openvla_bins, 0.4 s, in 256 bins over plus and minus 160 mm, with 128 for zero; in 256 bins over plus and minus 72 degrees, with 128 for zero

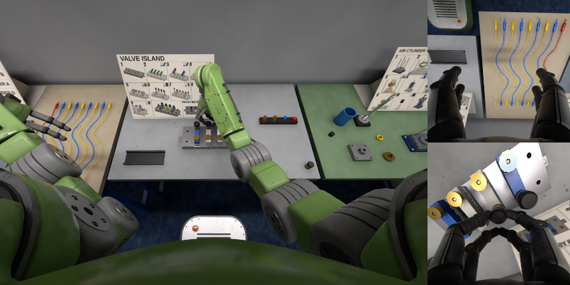R -16 -97 806, 0 47 88, -87 -43 23, 20, tips 18 -18 146, 18 18 146, -18 5 146, -18 -5 146. L -574 -32 590, 0 47 88, -100 0 0, 126, tips 18 74 147, 18 -74 147, -18 -74 147, -18 74 147. Base. Head 0 62. Camera 760, 0 -47 -88

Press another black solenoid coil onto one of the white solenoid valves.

128 126 127 128 129 129 45 128 114 133 128 148 136 128 146 138 128 109 138 128 128 128 128 128 128 255 128 128 128 128 128 128 128 128 128 128 128 128 128 128 128 128 128
